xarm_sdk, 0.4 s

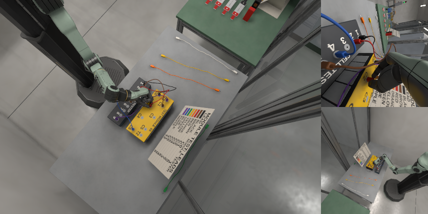R 636 -259 127, 61 -32 -72, 42 91 -4, 2, tips 21 42 149, 21 72 151, 8 53 80, -14 49 71. Base. Camera 781 -509 1289, -6 21 -98, 96 29 0
arm.set_servo_cartesian([636.4, -258.5, 127.5, -176.7, 43.7, 157.5])
arm.set_gripper_position(12)
arm.move_thumb(21.4, 41.8, 149.3)
arm.move_index(20.9, 72.5, 151.4)
arm.move_middle(7.9, 52.7, 79.6)
arm.move_ring(-13.5, 49.4, 70.6)
base.move(0.0, 0.0, 0.0)

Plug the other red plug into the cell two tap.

arm.set_servo_cartesian([621.1, -251.8, 153.3, -176.7, 43.6, 157.5])
arm.set_gripper_position(84)
arm.move_thumb(21.0, 33.9, 149.1)
arm.move_index(20.1, 79.3, 150.6)
arm.move_middle(7.9, 52.7, 82.6)
arm.move_ring(-13.5, 48.4, 74.6)
base.move(0.1, 0.0, 0.0)
